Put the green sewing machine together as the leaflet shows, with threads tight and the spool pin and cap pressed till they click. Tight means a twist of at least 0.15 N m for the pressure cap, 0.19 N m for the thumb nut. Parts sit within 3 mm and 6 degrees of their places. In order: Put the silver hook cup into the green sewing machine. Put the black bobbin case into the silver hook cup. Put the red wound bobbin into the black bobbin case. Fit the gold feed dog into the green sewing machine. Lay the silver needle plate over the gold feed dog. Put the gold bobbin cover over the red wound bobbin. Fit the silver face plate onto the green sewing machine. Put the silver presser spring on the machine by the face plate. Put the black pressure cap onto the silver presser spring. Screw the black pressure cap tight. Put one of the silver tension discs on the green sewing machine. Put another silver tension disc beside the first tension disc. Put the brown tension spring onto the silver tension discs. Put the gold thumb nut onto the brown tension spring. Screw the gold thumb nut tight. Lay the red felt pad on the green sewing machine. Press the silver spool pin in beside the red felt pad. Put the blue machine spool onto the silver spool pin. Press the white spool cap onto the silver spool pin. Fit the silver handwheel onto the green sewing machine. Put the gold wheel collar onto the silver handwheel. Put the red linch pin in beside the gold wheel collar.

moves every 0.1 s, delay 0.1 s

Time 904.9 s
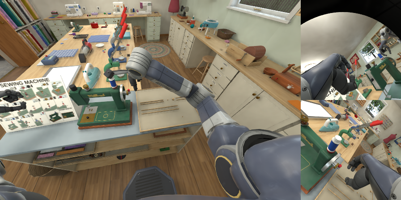C549 R483590351500600506469494595026t514526624i524567625m506567625r490540566l478539559e558583325 L359588326568541561471591471012t517472606i517434608m506457574r490460566l479461559e380584256 E489550

R527493491e520498497
R523494492e520495498
R521495494e521490499
R517495495e519489499
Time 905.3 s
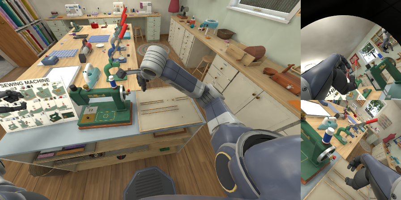C549 R493588348500600506469494595026t514526624i524567625m506567625r490540566l478539559e568580324 L359588326568541561471591471012t517472606i517434608m506457574r490460566l479461559e380584256 E489550

R514497495e515492498
R511498496e512492498
R508498497e510493499
R505498498
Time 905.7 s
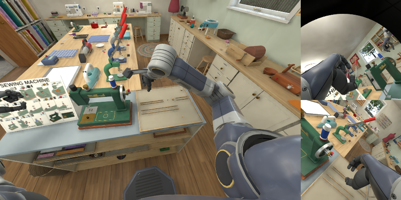C549 R498587347500600506469495595026t514526624i524567625m506567625r490540566l478539559e574577323 L358588326568541561471591471012t517472606i517434608m506457574r490460566l479461559e380584256 E489550

hold
hold
hold
hold
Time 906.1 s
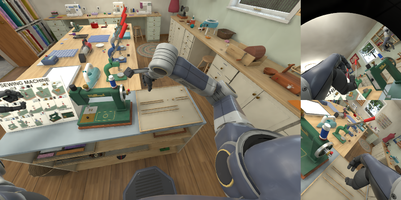C549 R498586346500600506469495595026t514526624i524567625m506567625r490540566l478539559e574576323 L358588326568541561471591471012t517472606i517434608m506457574r490460566l479461559e380584256 E489550

hold
hold
hold
hold
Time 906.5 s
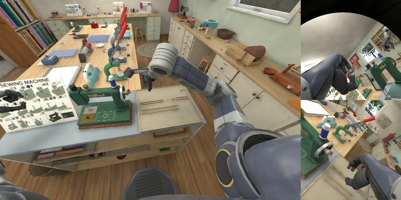C549 R498586346500600506469495595026t514526624i524567625m506567625r490540566l478539559e574576323 L358588326568541561471591471012t517472606i517434608m506457574r490460566l479461559e380584256 E489550

hold
hold
hold
hold
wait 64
done
